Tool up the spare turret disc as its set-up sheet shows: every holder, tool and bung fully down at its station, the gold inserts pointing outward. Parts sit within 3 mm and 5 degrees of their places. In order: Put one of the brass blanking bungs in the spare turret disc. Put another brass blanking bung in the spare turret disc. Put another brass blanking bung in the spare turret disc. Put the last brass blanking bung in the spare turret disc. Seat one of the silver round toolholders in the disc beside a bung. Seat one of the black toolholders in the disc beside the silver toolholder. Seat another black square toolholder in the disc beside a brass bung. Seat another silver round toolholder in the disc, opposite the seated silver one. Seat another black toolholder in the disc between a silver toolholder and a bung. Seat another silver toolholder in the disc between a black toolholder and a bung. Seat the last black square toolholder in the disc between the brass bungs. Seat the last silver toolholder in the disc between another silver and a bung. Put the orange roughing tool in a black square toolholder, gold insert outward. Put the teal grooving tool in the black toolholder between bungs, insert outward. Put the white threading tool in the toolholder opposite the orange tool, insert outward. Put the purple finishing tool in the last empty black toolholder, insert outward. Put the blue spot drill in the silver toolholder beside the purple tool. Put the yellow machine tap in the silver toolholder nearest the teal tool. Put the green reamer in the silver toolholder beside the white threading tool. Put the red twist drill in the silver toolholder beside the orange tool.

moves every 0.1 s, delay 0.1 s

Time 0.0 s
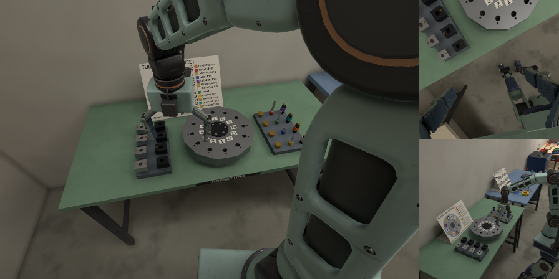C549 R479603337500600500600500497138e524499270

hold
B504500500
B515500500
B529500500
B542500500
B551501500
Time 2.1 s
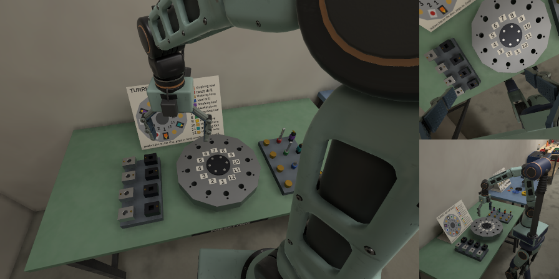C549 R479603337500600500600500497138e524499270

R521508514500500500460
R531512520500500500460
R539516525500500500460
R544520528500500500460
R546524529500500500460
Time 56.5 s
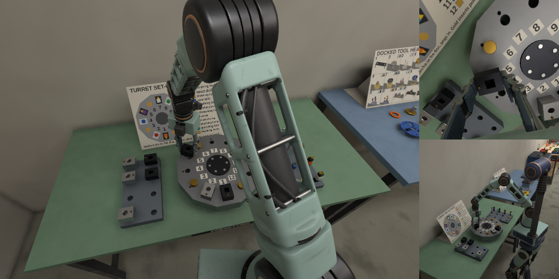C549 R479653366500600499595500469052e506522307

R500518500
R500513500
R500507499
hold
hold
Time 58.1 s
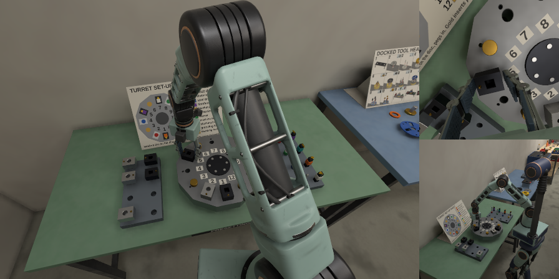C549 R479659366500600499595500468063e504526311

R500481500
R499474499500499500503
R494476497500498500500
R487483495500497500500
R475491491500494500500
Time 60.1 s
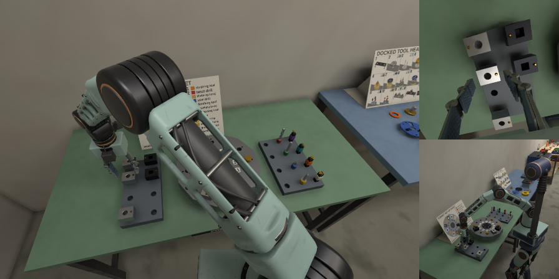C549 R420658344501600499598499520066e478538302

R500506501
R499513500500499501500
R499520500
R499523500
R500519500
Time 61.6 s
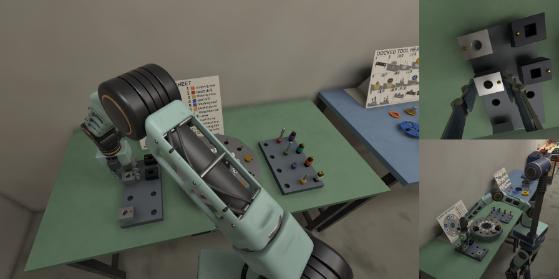C549 R419669344500600500598500521052e475544304

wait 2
R500494500
R500487500
R500472500
R502461500
R506451502500499500500
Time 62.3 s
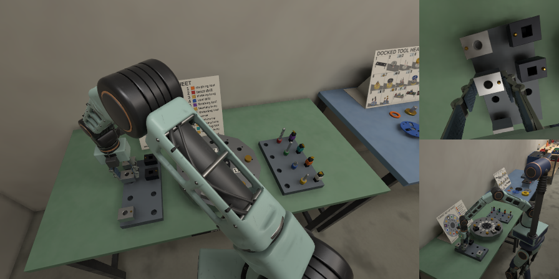C549 R420664344500600500598500521052e477540302

R513451504499497500500
R523455510499493500500
R535463515500489499500
R544470519500487500500
R548475520500486500500
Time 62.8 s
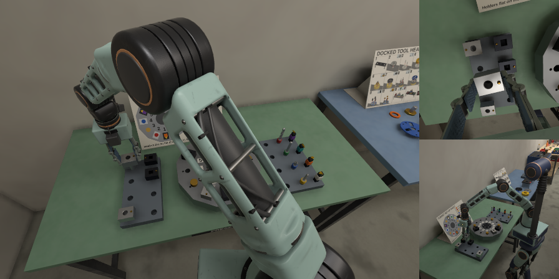C549 R430640348500600500595500531052e489526299

R552480522500485499500
R550486521499485499500
R551491522500485499500
R551495522500485500500
R550498521500485500500
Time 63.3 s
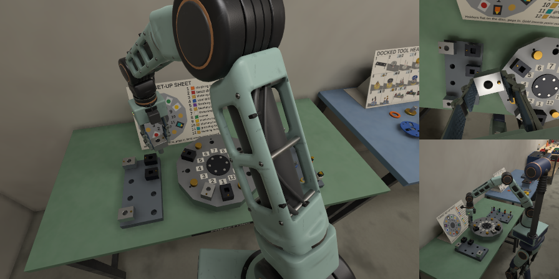C549 R457631360500600499583500556052e507517301

R550502521500485499500
R551506522500485499500
R550509521500485500500
R551511521501485500500
R550513521501485499500
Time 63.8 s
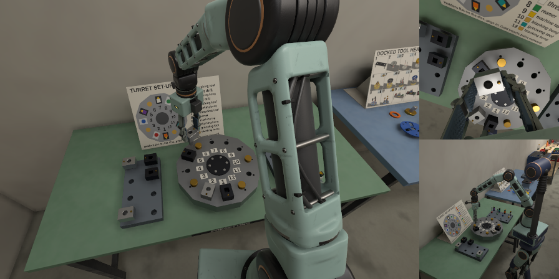C549 R485634372499600499563501578052e521517306

R550515521500485499500
R549516522500485500500
R543516519500487500500
R536516514501490499500
R525513510501493499500
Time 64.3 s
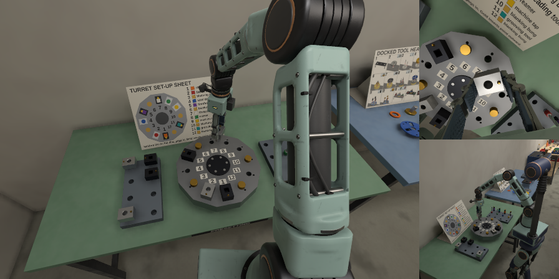C549 R511643383499600499539502592052e533522315

R514509506500496500500
R506505502500498500500
hold
hold
hold
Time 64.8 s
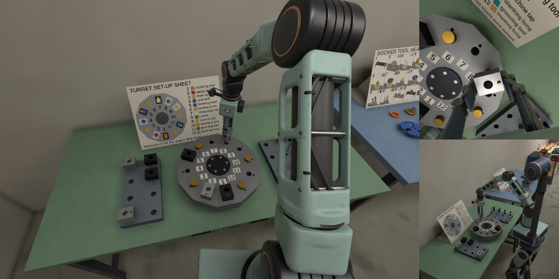C549 R519648386500600499532501595052e537526318

R500498500
hold
hold
R500500499
R500503499500499500500
R500506499
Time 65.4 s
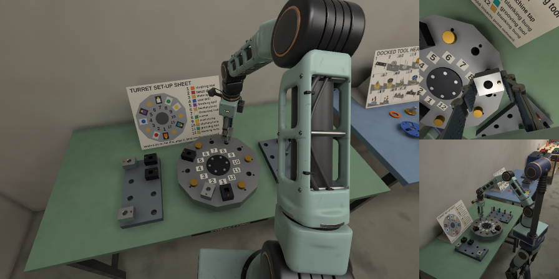C549 R519649386500600499531501595052e537526318

R500508500
R500510500
R500513500
R500517500
R500516500
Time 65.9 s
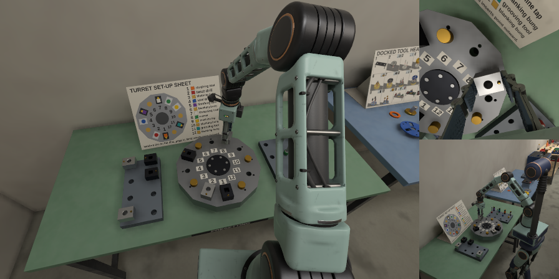C549 R519656386500600499531501595052e537529321

R500510500
R500504500
hold
hold
R500501500501500500511
hold
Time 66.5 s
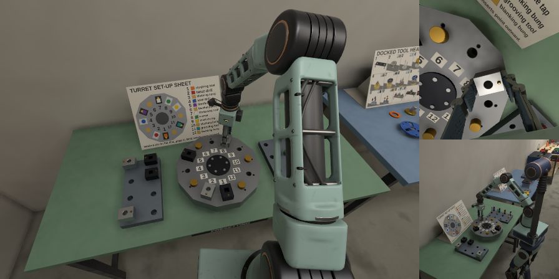C549 R519660386500600499531501595052e537532323

R500500500
R500499499
R500498499
R500498500
R500495500
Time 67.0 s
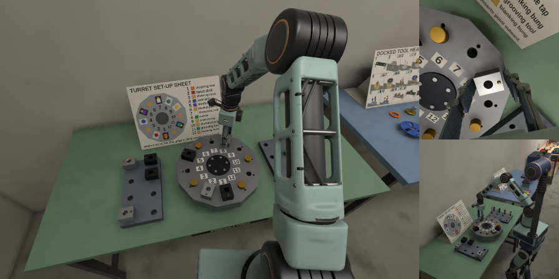C549 R519660386500600500531500595063e537531323

R500490500
R500480499
R499471499500500500491
R494471498499499500500
R486476497499497500500
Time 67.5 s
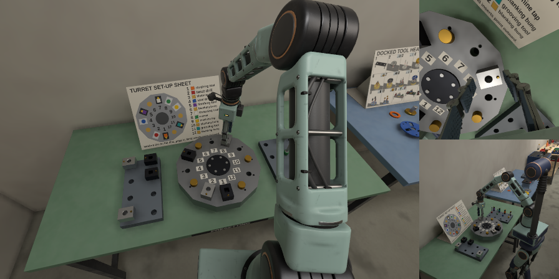C549 R519651386500600500531500595063e537527319

R471484493500495500500
R457488490500493500500
R445493487500490500500
R440498486500489500500
R438503485500489500500
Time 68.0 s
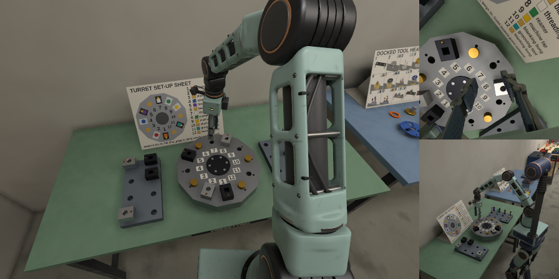C549 R501642382500600500520500598054e530523315

R437507485500489500500
R437511485500488500500
R437515485500488500500
R437519485500489500500
R439522485500489501500
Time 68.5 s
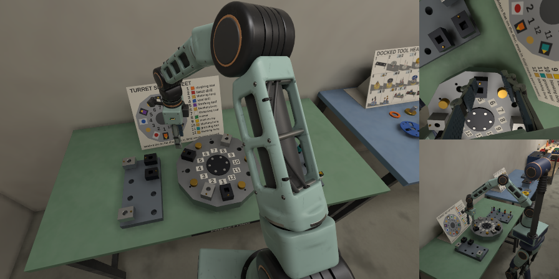C549 R466647374501600499498501600054e513529317

R445522487500490501500
R457518490501492501500
R469513493501494501500
R481508496
R492504498500499501500
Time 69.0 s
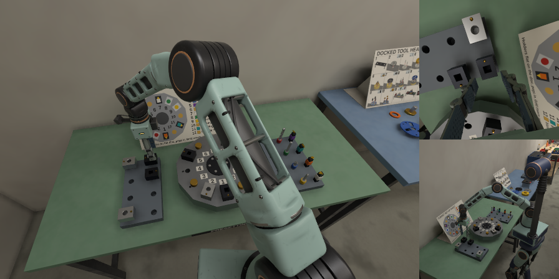C549 R440657367501600499481501598054e497541320

hold
hold
hold
hold
R499505500
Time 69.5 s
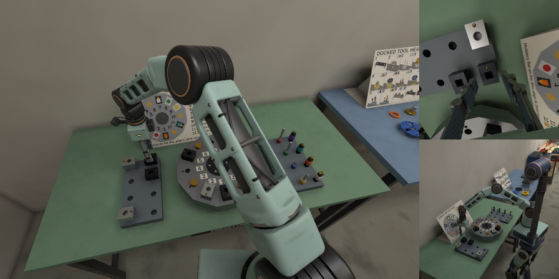C549 R438658366500600499480501598054e496542320

R498512500
R498520500
R499522500
R500518500
R499511500
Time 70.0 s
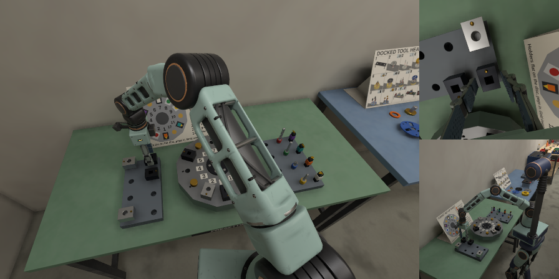C549 R437666366500600499480501598054e494546322

hold
R500501500
hold
R501500500500500500474
R500500500
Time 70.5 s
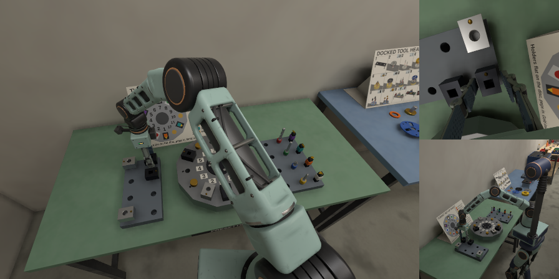C549 R437669366500600499480501598054e493548322

hold
hold
hold
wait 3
R500495500
R500489500
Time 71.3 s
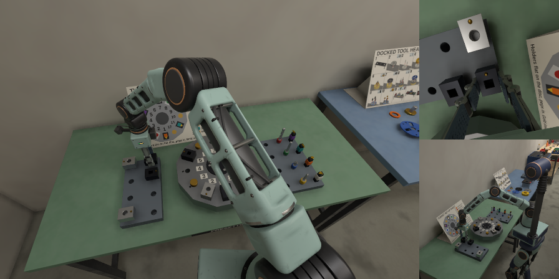C549 R437669366500600499480501598040e493548322

R500477500
R501468500
R506462502500504500500
R515464504500510499500
R529467509500519500500
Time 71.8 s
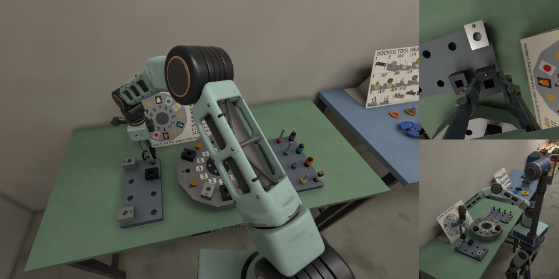C549 R438656367500600500482500598040e497541319

R541470513500528500500
R553473516500535500500
R559477518499540500500
R561482519499541500500
R561487520500541499500
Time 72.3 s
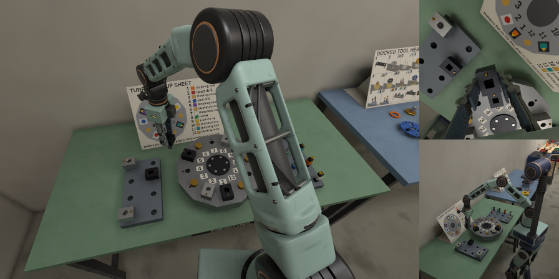C549 R462642374499600500537501593040e509527314

R561492518500541499500
R558497517500540499500
R554502516500536499500
R543508514500529500500
R529514509500520500500
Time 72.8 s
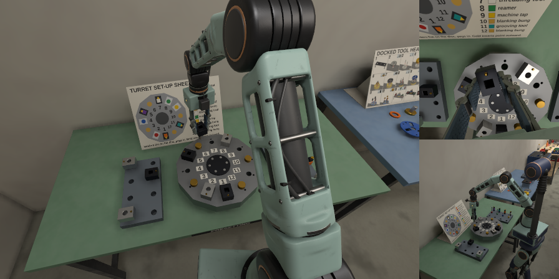C549 R494639384500600499591500541040e519523313

R518518506500512499500
R507515502500505499500
R501510501
hold
R500500499
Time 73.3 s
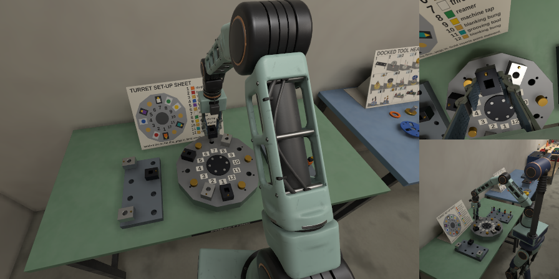C549 R503647387500600499598500521040e520527317

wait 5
R500498499
hold
hold
hold
R501499500501501501500
R501501500
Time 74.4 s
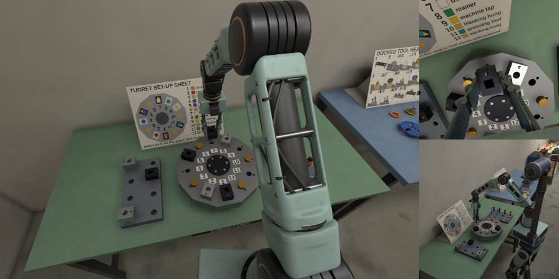C549 R503648387500600499598500521040e520527317

R500504499
R500507499
R500510500
R500512500
R500516500
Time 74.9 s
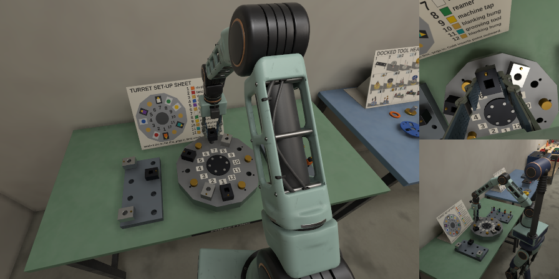C549 R503652387500600500598500520040e520528319

R500517500
R500513500
R500507500
hold
hold
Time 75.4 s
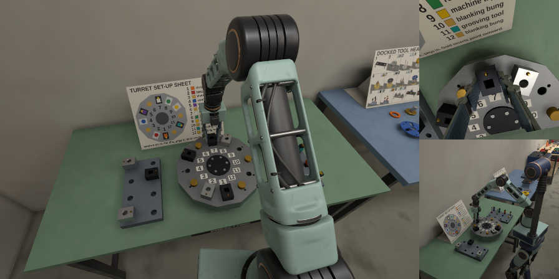C549 R503660387500600500598500520040e520532322

R500501500500500500511
R500500500
hold
R500499499
R500499499
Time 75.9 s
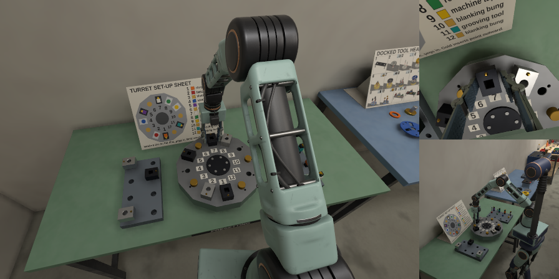C549 R503660387500600500598500520051e520532322

R500498500
R500496500
R500491500
R500482500
R499475500500500500515
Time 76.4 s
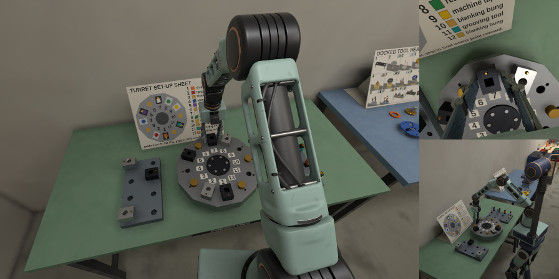C549 R503657387500600500598500520051e520531321

R494477498
R486483495
R473488493
R462492489
R451497486
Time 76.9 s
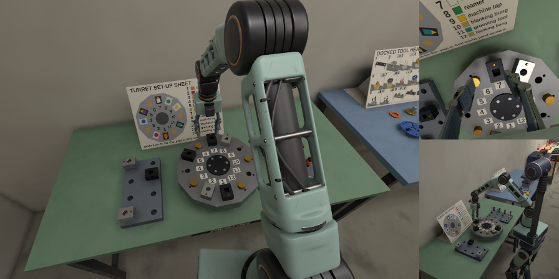C549 R496647385499600500598500520066e518526316

R445500485
R442504484
R443507484
R443509483
R443510484
